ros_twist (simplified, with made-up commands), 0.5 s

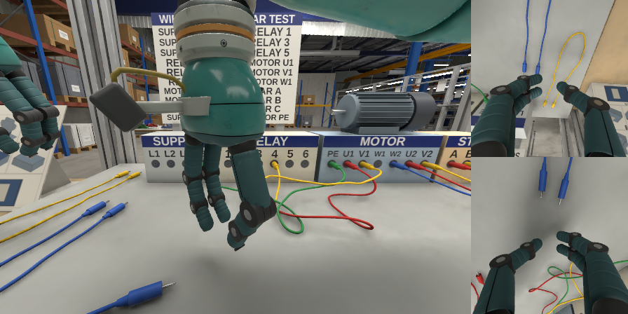R 352 12 74, 3 -2 -100, 80 61 1, 22, tips 0 -20 145, 12 19 147, -12 19 146. L 437 307 143, 22 -1 -98, -1 100 -1, 22, tips 0 20 145, 12 -19 147, -12 -19 146. Base. Head 0 15. Camera 199 0 185, 97 0 -26, 0 -100 0

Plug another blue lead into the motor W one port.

right_twist: {linear: {x: -0.097, y: 0.136, z: -0.034}, angular: {x: 0.03, y: 0.01, z: -0.37}}
right_gripper: {position: 0.022}
right_thumb: {thumb_x: 0.000, thumb_y: 0.000, thumb_z: 0.000}
right_index: {index_x: 0.000, index_y: 0.000, index_z: 0.000}
right_middle: {middle_x: 0.000, middle_y: 0.000, middle_z: 0.000}
left_twist: {linear: {x: 0.000, y: 0.000, z: 0.000}, angular: {x: 0.00, y: 0.00, z: 0.00}}
left_gripper: {position: 0.023}
left_thumb: {thumb_x: 0.000, thumb_y: 0.000, thumb_z: 0.000}
left_index: {index_x: 0.000, index_y: 0.000, index_z: 0.000}
left_middle: {middle_x: 0.000, middle_y: 0.000, middle_z: 0.000}
cmd_vel: {linear: {x: 0.000, y: 0.000}, angular: {z: 0.000}}
head: {pan: 0.00, tilt: 0.00}
